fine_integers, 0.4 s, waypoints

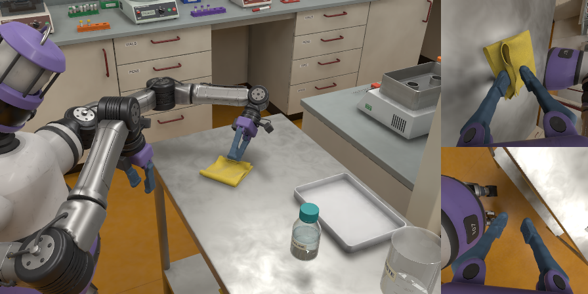R 331 96 195, 3 22 -98, 98 -19 -1, 26. L 421 503 33, -12 -76 -64, -13 -63 77, 21. Camera 801 -643 842, -29 79 -54, 94 35 0
33136,9632,19508,-23037,-18967,-2443,2645,42065,50308,3299,22565,-2077,-696,2093

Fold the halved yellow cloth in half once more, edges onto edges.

33146,9641,19500,-23036,-18968,-2435,2645,42552,52647,3870,23887,-2233,-533,2374
